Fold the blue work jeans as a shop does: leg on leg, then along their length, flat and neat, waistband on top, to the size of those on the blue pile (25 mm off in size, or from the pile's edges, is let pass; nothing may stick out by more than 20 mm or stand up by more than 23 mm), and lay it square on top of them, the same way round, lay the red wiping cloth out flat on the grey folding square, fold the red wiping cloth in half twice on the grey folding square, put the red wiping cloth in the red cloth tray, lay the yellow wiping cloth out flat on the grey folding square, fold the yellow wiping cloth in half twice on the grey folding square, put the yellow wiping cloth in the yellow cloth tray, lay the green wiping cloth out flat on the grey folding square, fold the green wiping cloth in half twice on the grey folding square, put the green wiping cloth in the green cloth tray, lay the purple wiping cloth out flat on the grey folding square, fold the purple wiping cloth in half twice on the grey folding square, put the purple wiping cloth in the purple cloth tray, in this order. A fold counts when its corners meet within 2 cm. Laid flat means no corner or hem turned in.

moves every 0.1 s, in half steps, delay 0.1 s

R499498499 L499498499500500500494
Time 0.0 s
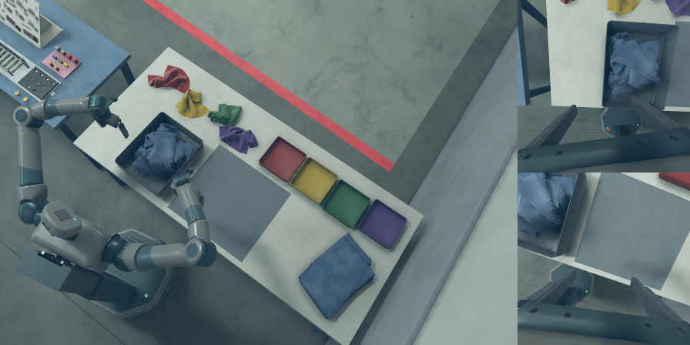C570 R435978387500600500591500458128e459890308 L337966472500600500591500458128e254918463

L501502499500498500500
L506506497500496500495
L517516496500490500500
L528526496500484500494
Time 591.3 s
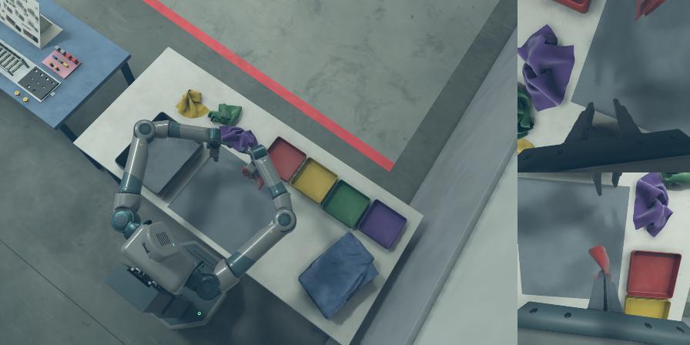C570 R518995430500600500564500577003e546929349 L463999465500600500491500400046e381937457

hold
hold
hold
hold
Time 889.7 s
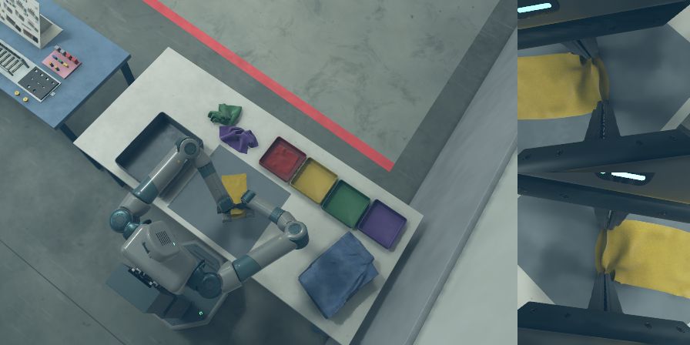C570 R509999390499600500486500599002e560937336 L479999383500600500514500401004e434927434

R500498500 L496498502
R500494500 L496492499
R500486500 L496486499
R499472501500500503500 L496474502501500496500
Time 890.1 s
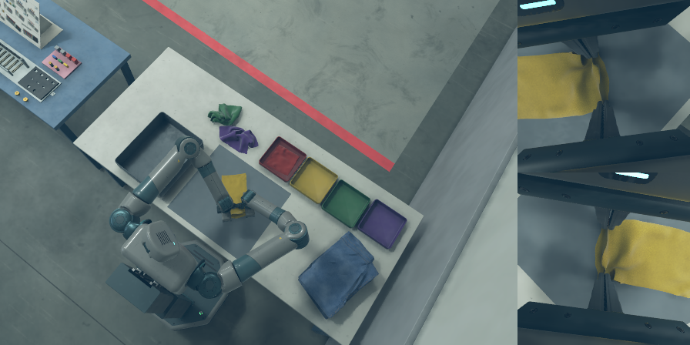C570 R509999390499600500486500599002e560937336 L479999383500600500514500401003e434926435

R497462503500500506500 L496464504503500494500
R497460503499500507500 L496460504501500493500
R496464504499500507500 L496464504501500493500
R497476503 L497476503
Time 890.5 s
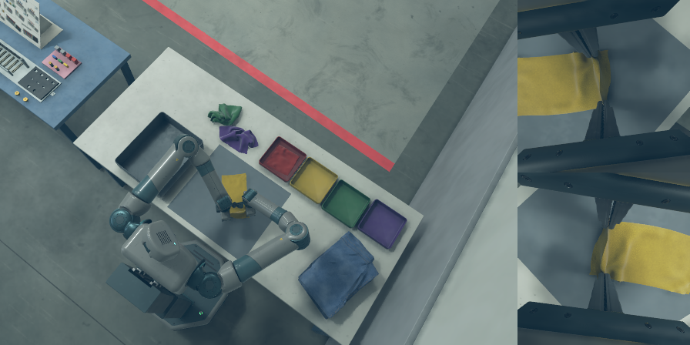C570 R509999391497600500486500599002e561935334 L478999384503600501515500401003e432923435

hold
L497494500
hold
hold
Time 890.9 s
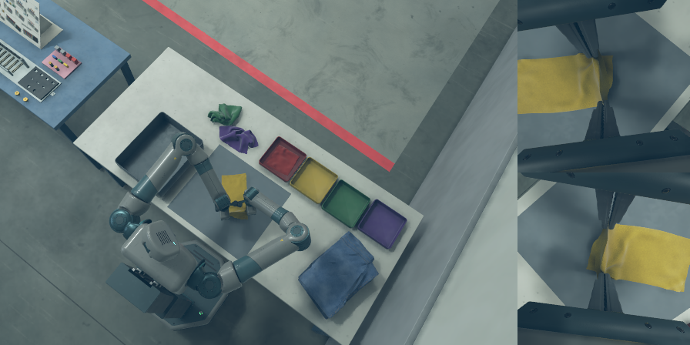C570 R509999391494600499486500599002e562933333 L478999384505600501514500401003e430921436

hold
hold
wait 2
R497500500 L499504499
R497504500 L499508499
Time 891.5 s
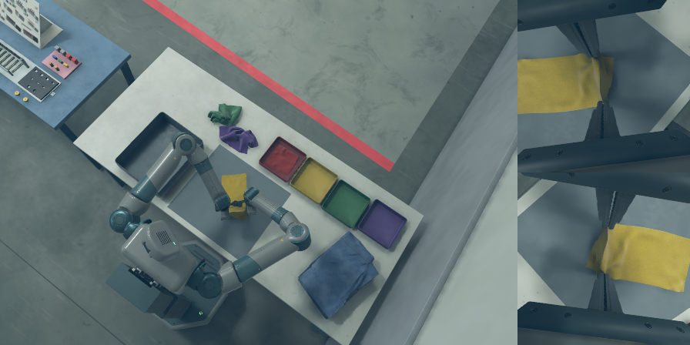C570 R509999391494600499486500599002e562933333 L478999384505600501514500401003e430920436

R497508503500500497500 L497516497500500503500
R497510503 L498522496
R497514503501500496500 L498526496499500504500
R497514503501500496500 L498526496e514520494
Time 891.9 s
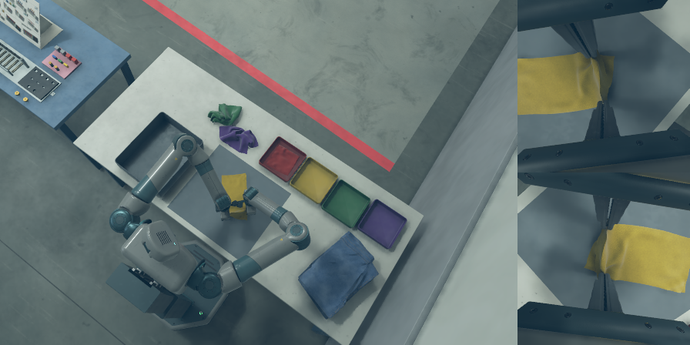C570 R508999392495600499486500599002e561934334 L478999384503600501515500401003e431922436

R496514502501500496500 L497522497500500503500
R497510500 L497516497
R497506500500500497500
hold
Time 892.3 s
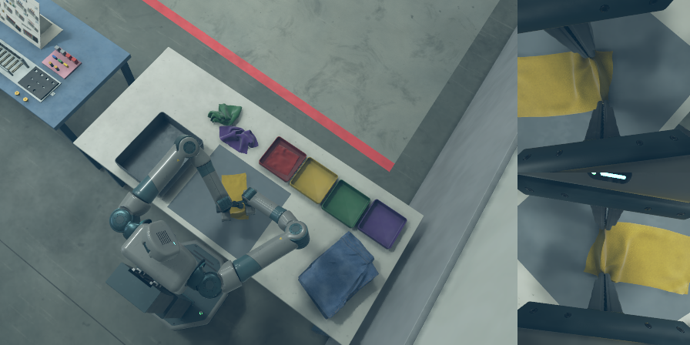C570 R508999392497600500486500599002e560935336 L478999384502600501515500401003e433925435

hold
hold
R497502497501506499500 L497500497500500497500
R497506494501514499500 L497500497500500494500
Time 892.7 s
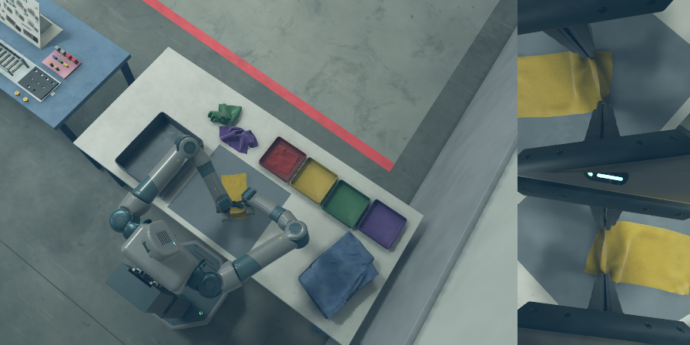C570 R508999392498600500486500599002e560935336 L478999384502600501515500401003e433925435

R495514490500524497500 L497500497501500490500
R494518489500530497500e497510506 L497498497502500486500
R494518489500528497500 L498498496502500486500
R492514490500524497500 L498498496501502487500
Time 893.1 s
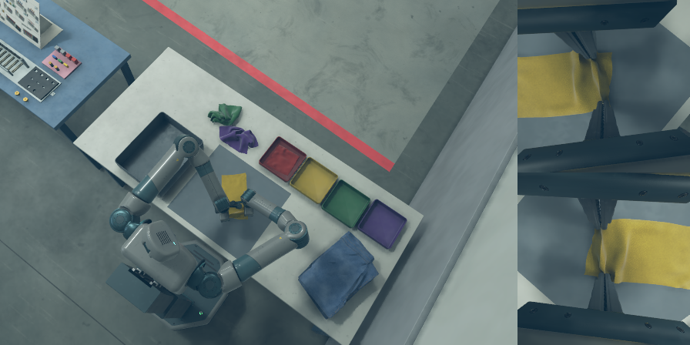C570 R508999391499600500498500600002e560937336 L478999383507600501515500401003e432925436

R495508493501516499500
L499498499501500496500
R498502496500504500500 L499498499
hold
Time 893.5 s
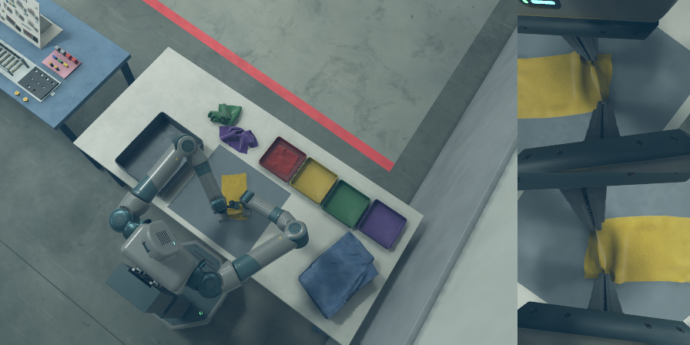C570 R508999390500600501507499600002e560937337 L478999383512599501514500401003e431926437

hold
hold
R497502497500500500507
R497502494500500500513
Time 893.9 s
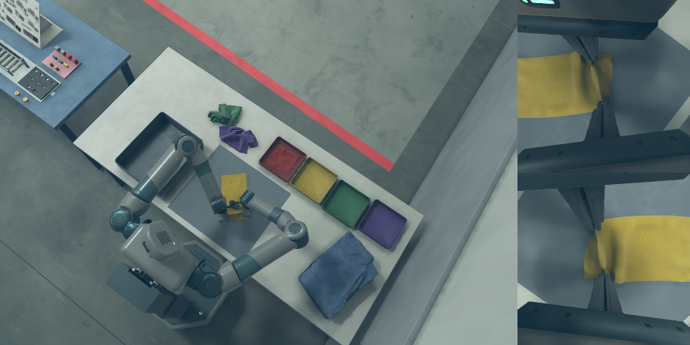C570 R508999390499600500507500600006e560937336 L478999383512599502514500401003e431926437

R497500492
R497500489500500500508
R498500485
R496500483501500499508
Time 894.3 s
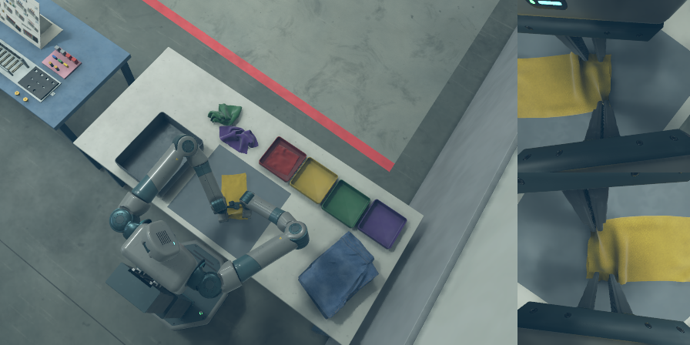C570 R507999389499600501507499600023e560937336 L478999383512599502514500401003e431926437

R498500482
R496500483501498499507
R499500486
R499502489
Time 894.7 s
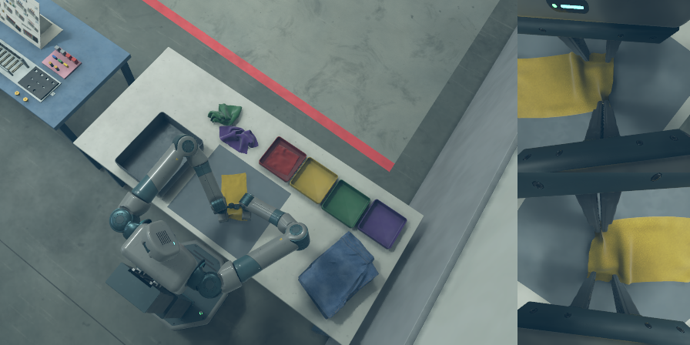C570 R507999387500600502507498600038e561937335 L478999383512599502514500401003e431926437

R500502492500500500500
hold
hold
hold
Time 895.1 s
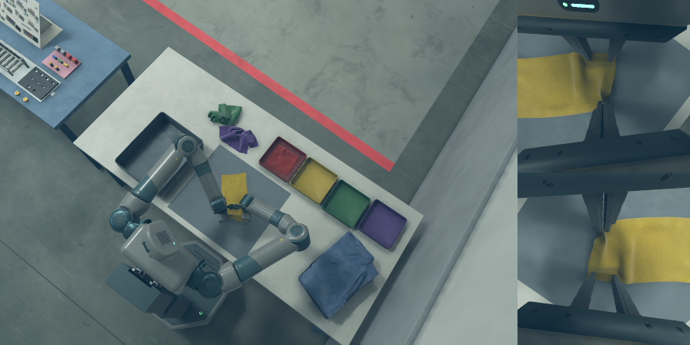C570 R507999386500600502507498600038e562937334 L478999383512599502514500401003e431926437

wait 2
R498500496497500500504
R497500494496500499508
R495500493494500500500
R495498493494500500500
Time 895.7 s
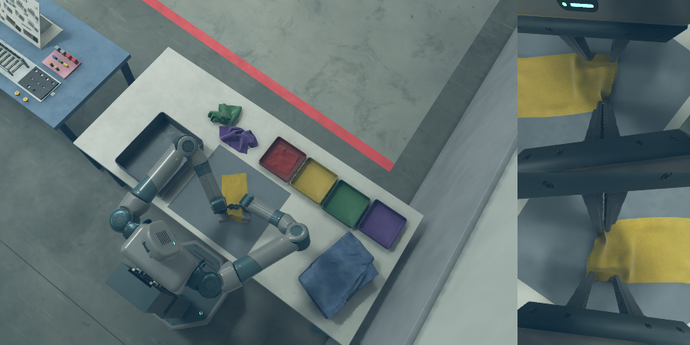C570 R507999385500600500507500600046e561937334 L478999383512599502514500401003e431926437

R497498494494500500500
hold
hold
hold
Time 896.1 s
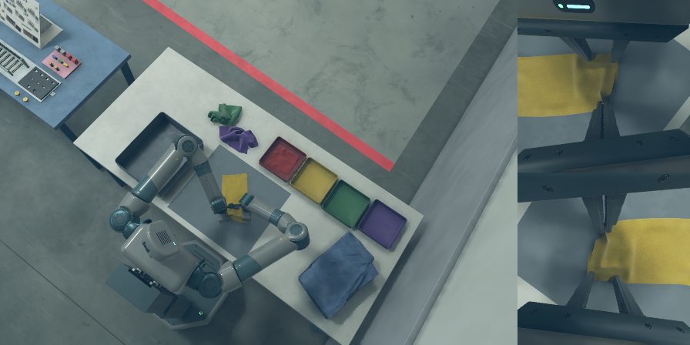C570 R507999385499600498507502600046e561937335 L478999383512599502514500401003e431926437

hold
R498500496497500500504
R498498496497500500507
R498498493494500500500
R498498493
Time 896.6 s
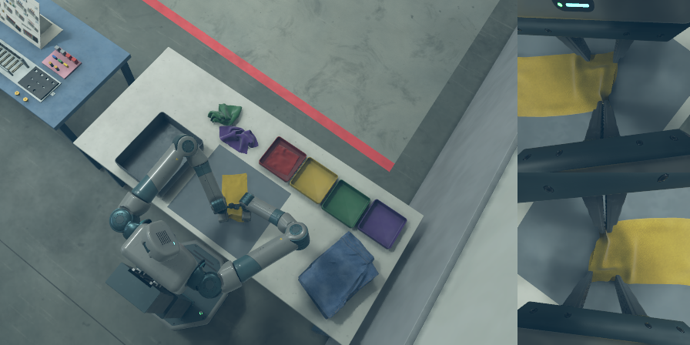C570 R507999384499600497507503600053e561937335 L478999383512599502514500401003e431926437

hold
hold
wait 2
R499500499503500500500
R499502499506500500500
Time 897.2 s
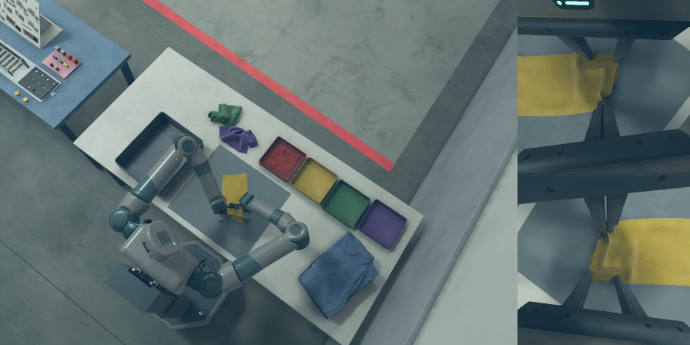C570 R507999384499600495507505600053e561937335 L478999383512599502514500401003e431926437

R499504499508500500500
R499506499510500498497
R497506497510500498500
R497506497507498498495
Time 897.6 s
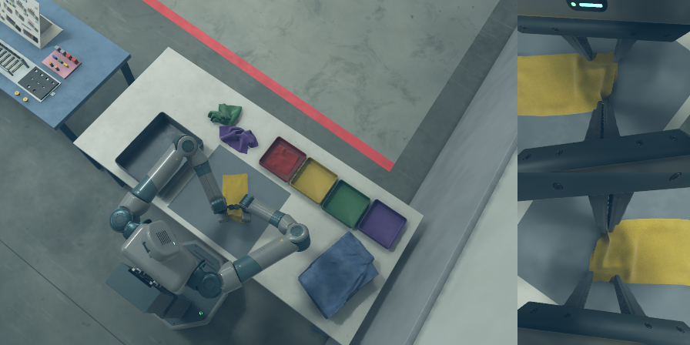C570 R507999384499600500507500600050e562937333 L478999383512599502514500401003e431926437

R497506500
R499506504503500500495
R499506507
R498506511503500500494
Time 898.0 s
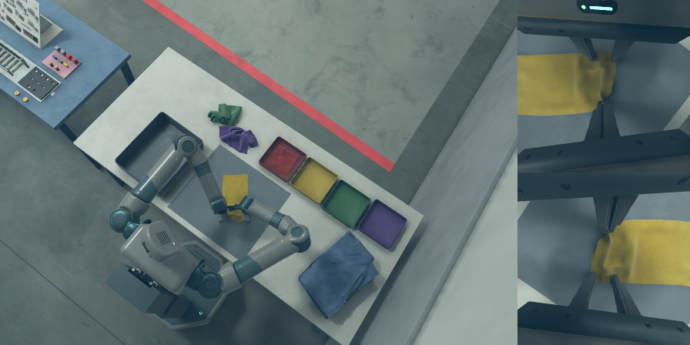C570 R507999384500600502507498600040e562938332 L478999383512599502514500401003e431926437

R498506511
R498506511503500500495
R499508513
R501508511503500500494
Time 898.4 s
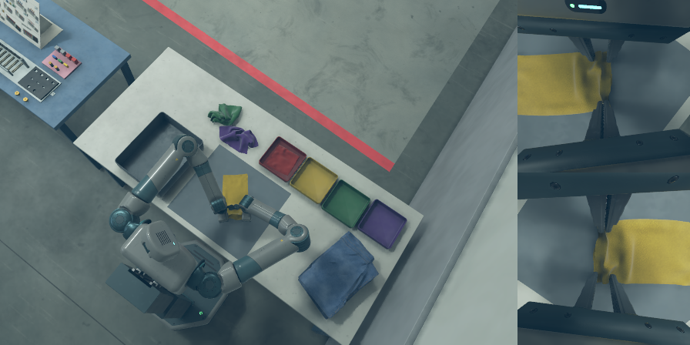C570 R507999385500600503507497600030e562938333 L478999383512599502514500401003e431926437

R499508510
R499508507
hold
hold
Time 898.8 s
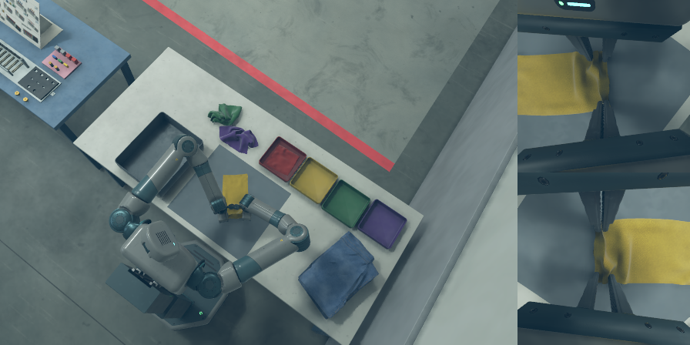C570 R507999387499600503507497600024e562938333 L478999383512599502514500401003e431926437

hold
R499508501501500499494
R499508504501500499490
R499508507
R500506508503500500494
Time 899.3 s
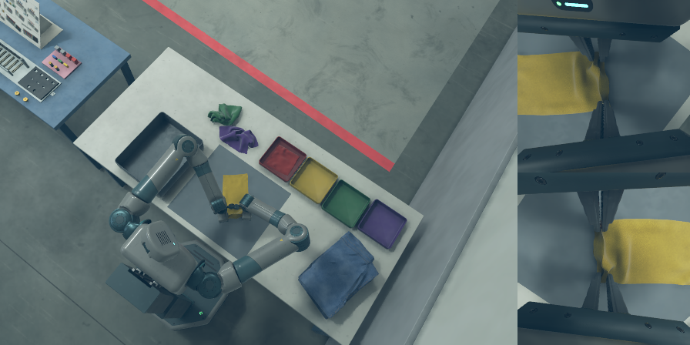C570 R507999387500600503507497600014e562938334 L478999383512599502514500401003e431926437

R501506511
R501506511503500500494
R501508511501500499494
hold
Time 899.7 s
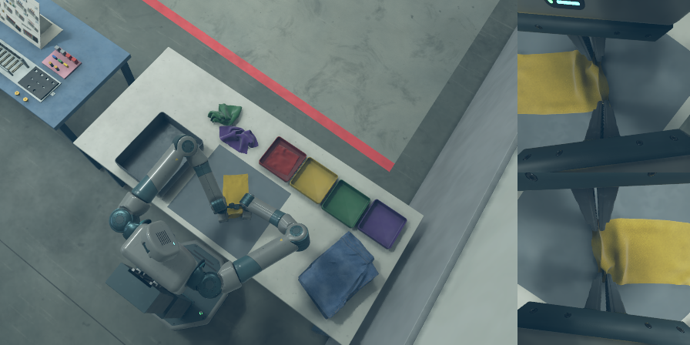C570 R508999389500600504507496600009e561938334 L478999383512599502514500401003e431926437

hold
R499508504
hold
R499508501
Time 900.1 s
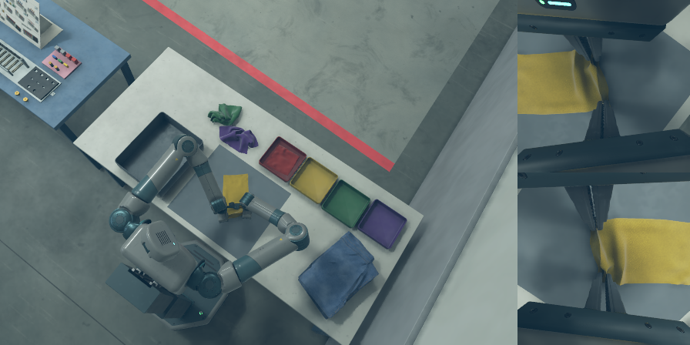C570 R508999390500600504507496600009e561938335 L478999383512599502514500401003e431926437

hold
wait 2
R497506500e497500503
R497504500
hold
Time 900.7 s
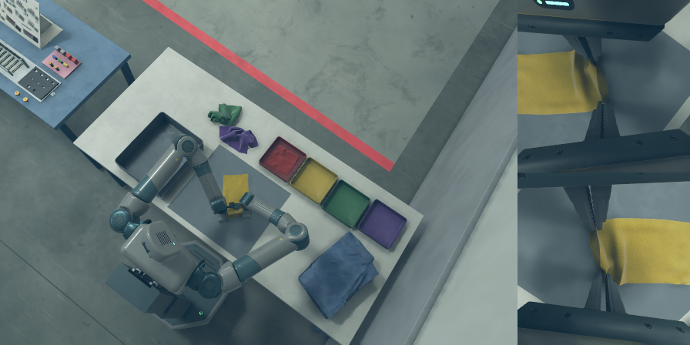C570 R508999390500600504507496600009e561938335 L478999383512599502514500401003e431926437

R497502500
hold
hold
R497496500500498503500 L497494500500502500500
R497492500499496504500 L497490500500504500500
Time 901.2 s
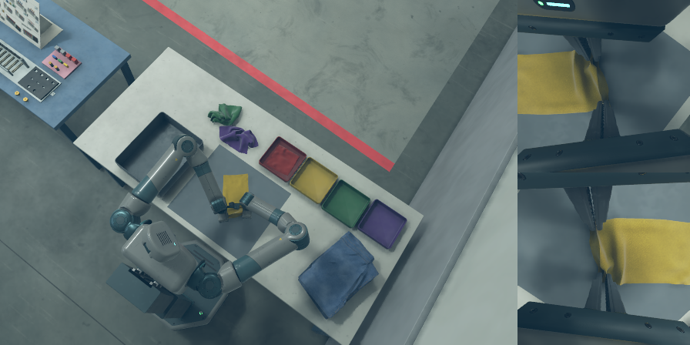C570 R508999390500600504507496600009e561937335 L478999383512599502514500401003e431926437

R499482501496492507500 L497480503499506501500
R499472501493488507500 L497474503497508503500
R500466503492484509500 L497468503497508503500
R499464501493484510500 L497468503497510503500
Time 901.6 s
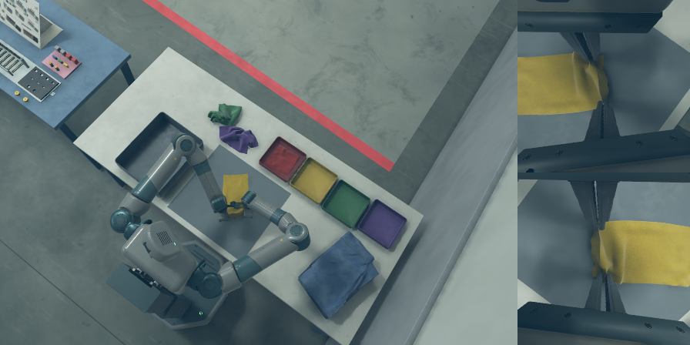C570 R508999390496600502502498600009e561936334 L478999384511599501511499401003e430924437

R499468501495486509500 L496472502497508503500
R497476500496490507500 L496478502499506504500
R497484500 L496486502500504503500
R497492500497496503500
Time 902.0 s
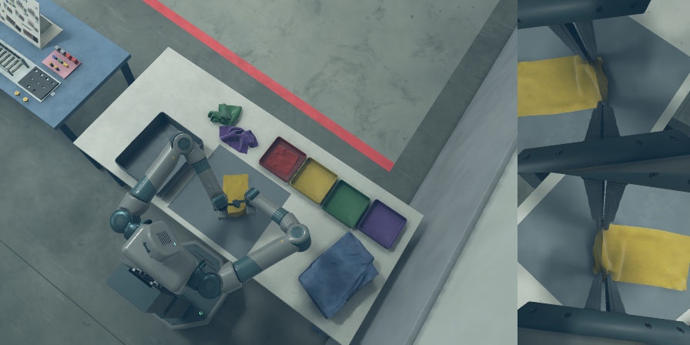C570 R508999390492600499495501600009e562934332 L478999384509600499507498400003e428920437

hold
hold
hold
hold
R497492500 L496492502499500499500
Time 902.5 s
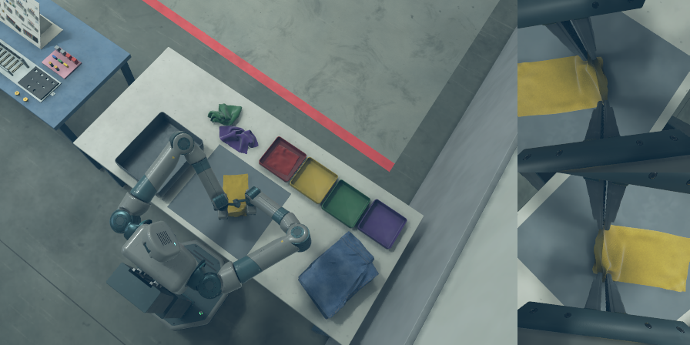C570 R508999390491600497494502600009e562934332 L478999384508600499506499400003e428920437

R497484503499500499500 L496484507497500500500
R498474509496500499500 L496472513496500499500
R495466514 L497464519494500500500
R495466520493500499500e484478523 L495462523493500499500e460478517
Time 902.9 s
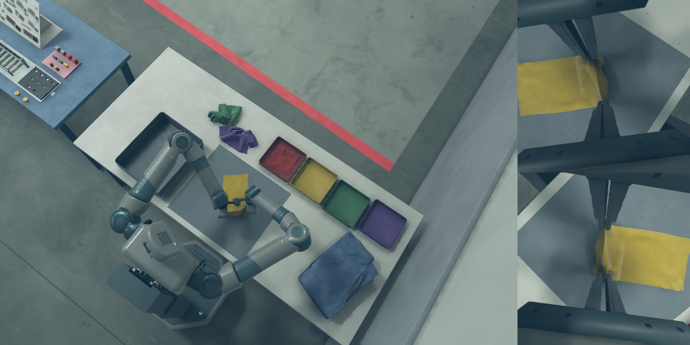C570 R508999391491600496494503600009e562933333 L478999385509600498507497400003e426919438

R495468520493500499500 L496464529493500499500
R497474524490500499500 L494470533490500499500
R496478529490500499500 L495476536490500499500
R496482534490500499500 L495482541490500499500
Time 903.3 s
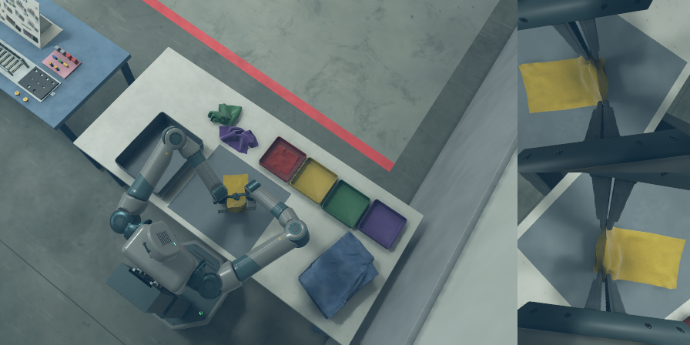C570 R508999395491599492494507600009e559930336 L477999390509599493507493400003e420915441

R495486538490500499500 L495486547490500499500
R495488538490500499500 L495490550490500499500
R495492541490500499500 L497492551489500498500
R496494540489500498500 L495494550489500498500
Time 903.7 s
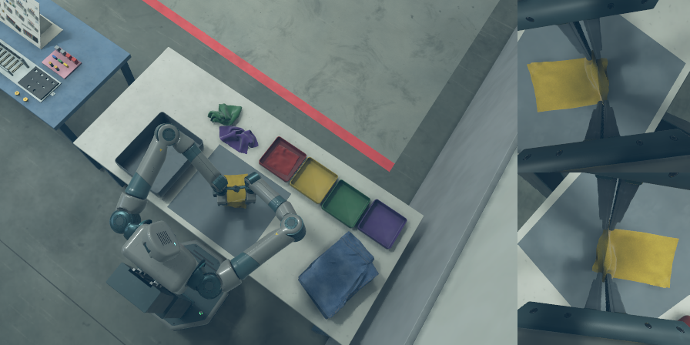C570 R507999401491599486494513599009e555930342 L477999397509599488506487401003e411916445

R495498541489500498500 L495498550489500498500
R496500543490500499500 L492498550490500499500e456526522
R495502541490500499500 L492500550490500499500
R496502543491500498500 L494502548490500499500
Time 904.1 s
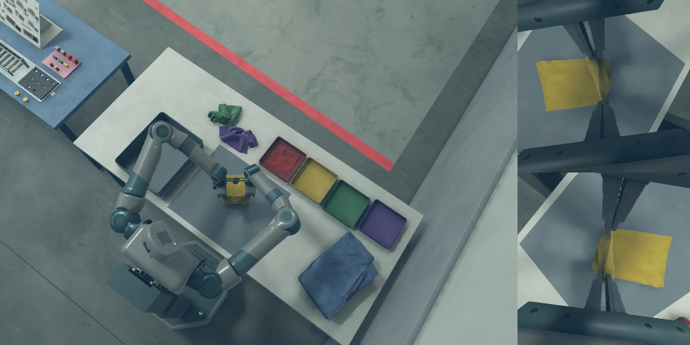C570 R507999407492598480494519598009e550932350 L476999405510598482506481402003e403920450

R496504540491500498500 L495504547490500499500
R495508541491500498500 L497508548490500499500
R493512543490500499500 L497514548490500499500
R493516543490500499500e446530553 L495520550490500499500
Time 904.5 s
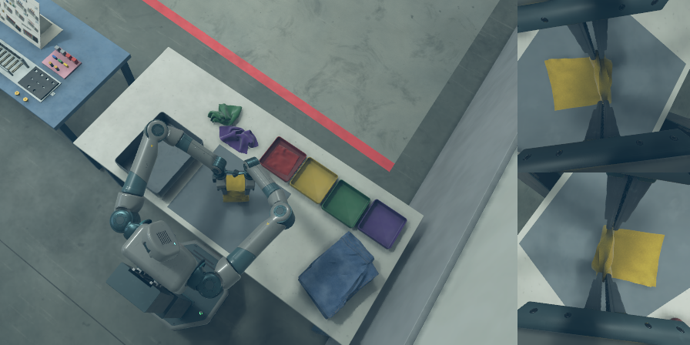C570 R506999414493597475494525597009e544934357 L476999413510597476506476403003e397924452

R493520543490500499500 L495524547490500499500
R496520534493500499500 L496522540492500500500
R497516524496500499500 L497518530493500499500e493528505
R499510513 L498510517
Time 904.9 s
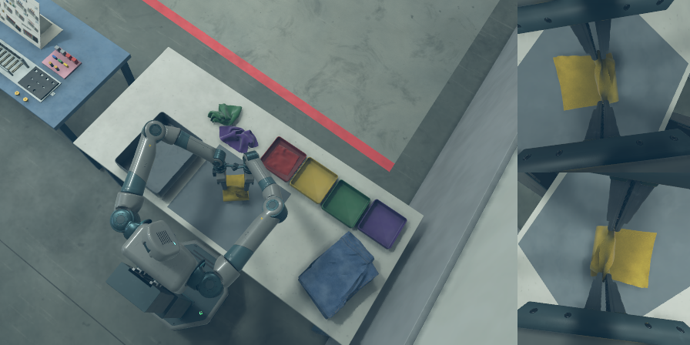C570 R506999421493595470494530595009e537939364 L475999420510595471506470405003e393931454

R500504506
R500500500500500500500
hold
hold
